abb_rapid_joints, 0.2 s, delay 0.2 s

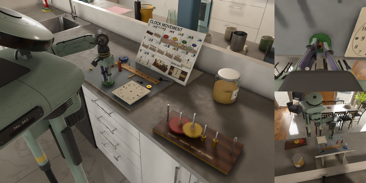R joints -77 105 71 118 -113 -99 -33, 606 95 52, 0 0 -100, -23 -97 0, 17. Torso joints 615. Base. Camera -159 -618 719, 66 45 -60, 53 -85 -5
MoveAbsJ [-76.7,105.3,70.8,118.4,-112.8,-98.8,-33.1], vmax, fine, tool0;
g_MoveTo 16.6;
Set_torso [614.7];
Set_base [0.0,0.0,0.0];

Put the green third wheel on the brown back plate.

MoveAbsJ [-76.7,106.4,69.4,117.5,-114.3,-99.7,-33.1], vmax, fine, tool0;
g_MoveTo 8.7;
Set_base [0.1,0.1,0.0];
